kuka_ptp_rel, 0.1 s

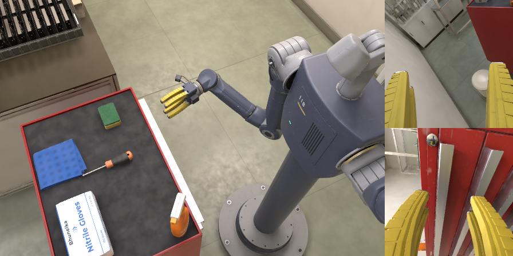R joints -8 -4 54 122 -126 85 3, 424 -432 910, 96 25 -11, -11 -3 -99, 64. L joints 147 34 89 130 31 131 111, 258 581 1205, 89 -24 -39, -41 -80 -43, 110. Camera 630 376 2095, -20 -49 -85, -93 36 1

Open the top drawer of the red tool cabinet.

R: PTP_REL {A1 0.29, A2 0.13, A3 -0.21, A4 -0.24, A5 -0.23, A6 -0.13, A7 0.12}
R: GRIP(63.9)
